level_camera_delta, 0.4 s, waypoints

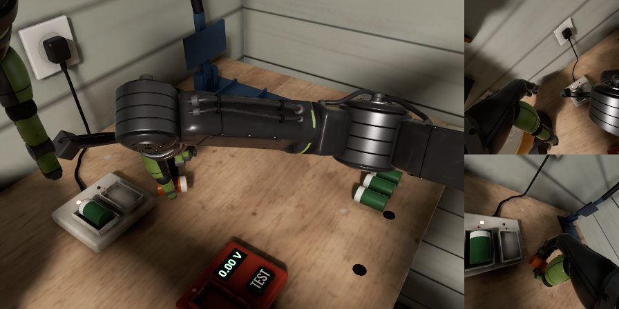R -111 419 445, 10 99 2, -19 0 98, 20, tips 15 29 124, 24 64 125, 6 64 125, -10 42 56, -22 42 51. L -208 209 281, 0 100 0, 81 0 -59, 96, tips 15 12 123, 21 -106 124, 4 -106 125, -13 -107 122, -28 -104 102. Camera 1337, -2 63 78, 100 3 0

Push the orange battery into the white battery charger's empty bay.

R500498500500498500485t501511497i499493498m499494498r500500500l500500500 L501500500
